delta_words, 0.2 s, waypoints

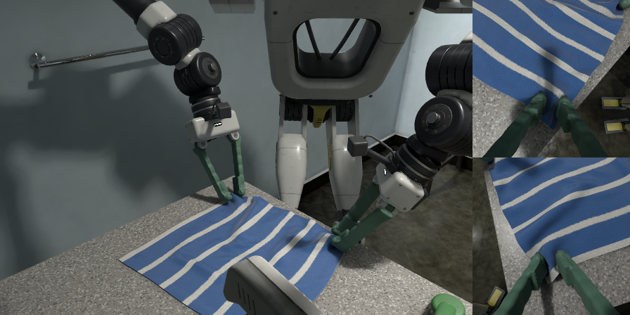R -11 436 701, 27 86 -43, -84 0 -55, 16. L 181 436 555, -49 86 11, 22 1 98, 16. Camera 1365, 0 45 89, 100 0 0

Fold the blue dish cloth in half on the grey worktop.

R right 1 down 4 away 2 close 8 L down 4 away 3 tipaway 1 close 8
